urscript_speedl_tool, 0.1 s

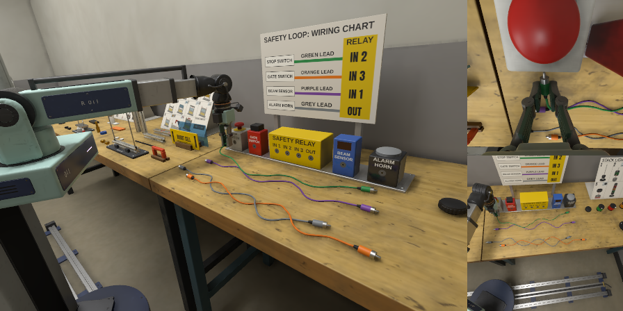R -60 323 968, 0 100 0, 77 0 -64, 13. Base. Camera 381, -4 37 93, 99 10 0

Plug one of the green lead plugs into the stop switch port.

speedl(in_tool([0.000, 0.000, 0.000, 0.00, 0.00, 0.00]), a=5)
rq_move(255)
set_base([0.000, 0.000, 0.00])
